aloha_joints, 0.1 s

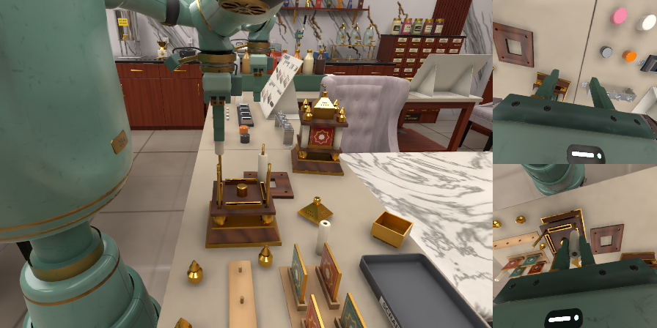R joints 85 -3 -99 98 -129 100 -108, 309 91 196, 0 0 -100, 0 100 0, 18. L joints 64 71 -69 101 112 -103 57, 419 418 201, 0 0 -100, 7 100 0, 59. Torso joints 456. Base. Camera 325 -437 386, 7 89 -44, 100 -7 2
[1.120, 1.246, -1.205, 1.764, 1.961, -1.803, 0.991, 0.54, 1.492, -0.059, -1.724, 1.717, -2.251, 1.738, -1.881, 0.17, 0.456, 0.000, 0.000, 0.000]

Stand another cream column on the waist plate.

[1.120, 1.247, -1.205, 1.765, 1.961, -1.803, 0.991, 0.54, 1.484, -0.059, -1.732, 1.716, -2.257, 1.729, -1.877, 0.12, 0.456, 0.000, 0.000, 0.000]
